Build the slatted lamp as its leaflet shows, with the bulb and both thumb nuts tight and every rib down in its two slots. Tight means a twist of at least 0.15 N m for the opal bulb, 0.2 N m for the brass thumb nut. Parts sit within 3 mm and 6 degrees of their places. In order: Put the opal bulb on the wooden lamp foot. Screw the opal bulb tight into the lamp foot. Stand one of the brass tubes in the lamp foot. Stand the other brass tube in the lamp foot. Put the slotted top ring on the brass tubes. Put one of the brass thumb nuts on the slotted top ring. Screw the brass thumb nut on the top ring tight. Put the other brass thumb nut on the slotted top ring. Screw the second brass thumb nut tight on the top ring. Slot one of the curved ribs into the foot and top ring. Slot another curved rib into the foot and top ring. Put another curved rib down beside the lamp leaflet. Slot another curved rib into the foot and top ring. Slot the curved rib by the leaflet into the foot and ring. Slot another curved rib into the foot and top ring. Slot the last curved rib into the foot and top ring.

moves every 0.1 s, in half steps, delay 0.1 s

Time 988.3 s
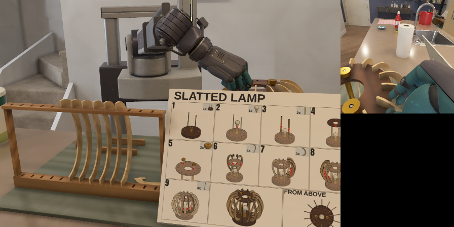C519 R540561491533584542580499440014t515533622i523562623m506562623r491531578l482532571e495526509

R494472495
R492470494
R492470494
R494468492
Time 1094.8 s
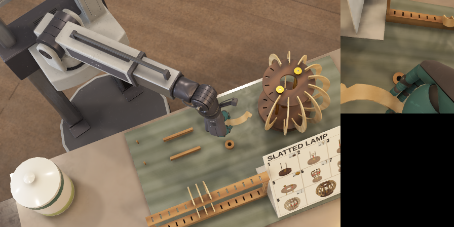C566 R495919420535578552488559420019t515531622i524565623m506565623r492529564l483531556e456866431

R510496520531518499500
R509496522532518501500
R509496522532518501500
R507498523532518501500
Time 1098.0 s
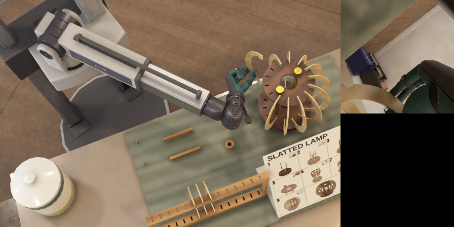C566 R519913465570500571436544563019t515531622i524565623m506565623r492529564l483531556e479894424

R512512492510500505500
R508508491506502505500
R507506494503502503500
R505504496503500503500
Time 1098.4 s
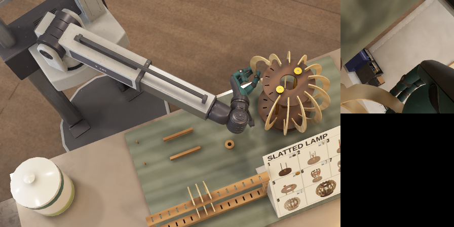C566 R521915464571499571435538565019t515531622i524565623m506565623r492529564l483531556e481897423

R501500498502500501500
hold
hold
R499500498
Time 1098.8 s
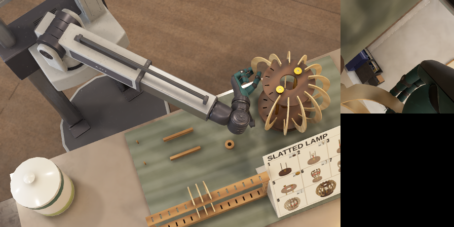C566 R522915464571499571435537566019t515531622i524565623m506565623r492529564l483531556e482898423

hold
hold
Rt500510497i499494498
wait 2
R503502495
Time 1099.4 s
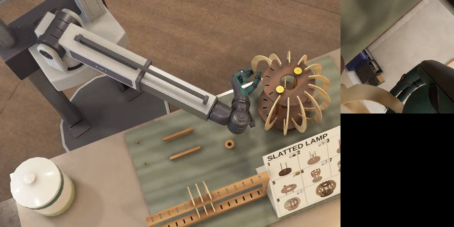C566 R522915464571499571435537566018t514531622i524564622m506565623r492529564l483531556e482898423

R506506492
R506508492
R506508492499500502500
R506508492
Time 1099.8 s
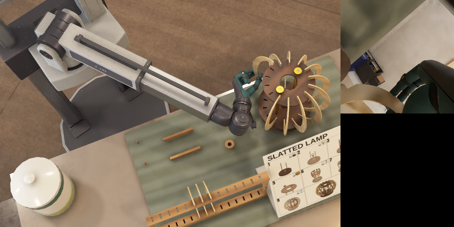C566 R523917463571500571434537566018t514531622i524564622m506565623r492529564l483531556e483899421

R505506490
R504504493
hold
hold
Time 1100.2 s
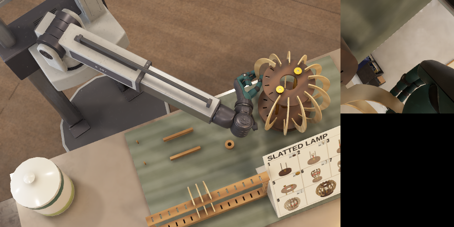C566 R524918462571500571434537566018t514531622i524564622m506565623r492529564l483531556e484900420

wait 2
R498500499504498499500t502510497i499494499
R498500499507498496500
R499500498509500495500
R499500498509500495500
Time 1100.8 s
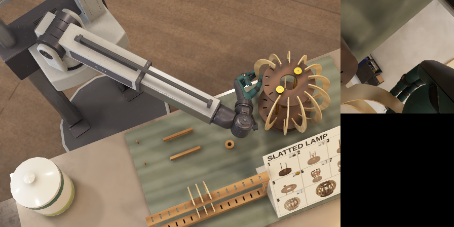C566 R524918462570497571434536566019t515531622i524564623m506565623r492529564l483531556e484902420

hold
hold
hold
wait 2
R499500498498502501500
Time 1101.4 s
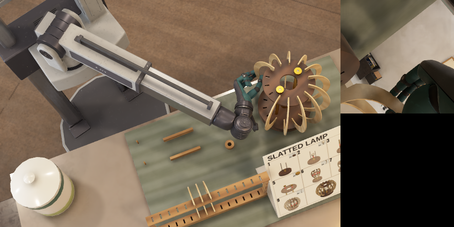C566 R524918462570493571435535567019t515531622i524564623m506564623r492529564l483531556e484903420

R499500498496502501500
R498500499496502501500
R498500499496502501500
hold
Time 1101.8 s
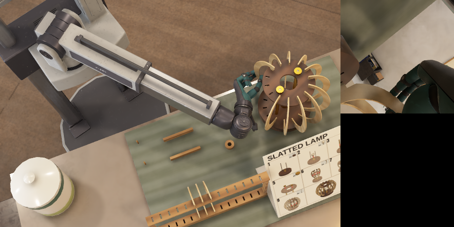C566 R524918462571496570435536567019t515531622i524564623m506564623r492529564l483531556e483902420

hold
hold
R499498496
hold
hold
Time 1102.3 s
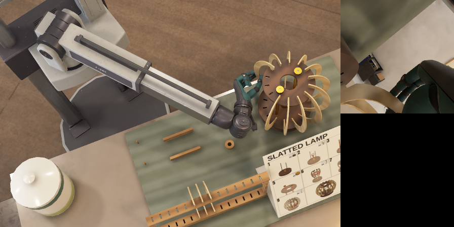C566 R524918462571496570435536567019t515531622i524564623m506564623r492529564l483531556e483902420

hold
R499500498
R500502500
R500504500
R499506498
R499506498
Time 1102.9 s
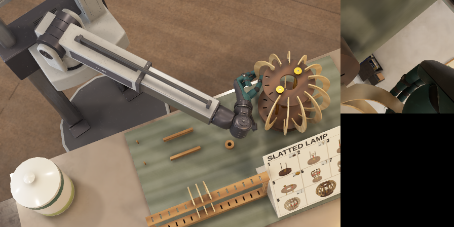C566 R524919462571496570435536567019t515531622i524564623m506564623r492529564l483531556e484903420

R499504498
R499504498
hold
R499504498
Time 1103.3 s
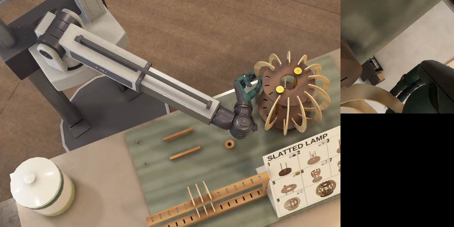C566 R524920462571496570435536567019t515531622i524564623m506564623r492529564l483531556e484904420

R499504498
R499504498
hold
hold
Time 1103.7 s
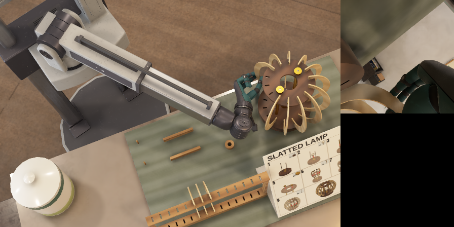C566 R524921462571496570435536567019t515530622i524565623m506565623r492529564l483531556e484904420

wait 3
Rt500505498i499497499m500498499
Rt499500500i500499500m500501500r500499500
Rt500499500i500501500r500501500
Rm500501500r500500499
Rt500499500i500501500m500501500r500500499
Ri500501500m500501500
Rt500495500i500505500m500505500r500500501l500500501
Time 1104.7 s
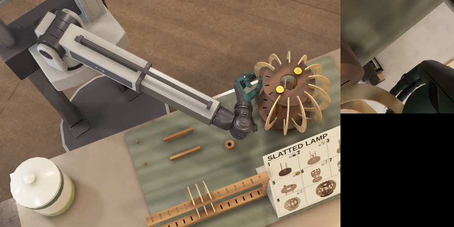C566 R524921462571496570435536567023t515529622i524566623m506567623r493529564l483531557e484904420

Rt500495500i500506500r499501505l500500502
Rr499501505l499500509
Ri500501500l500499508
Rr499502508l500501509
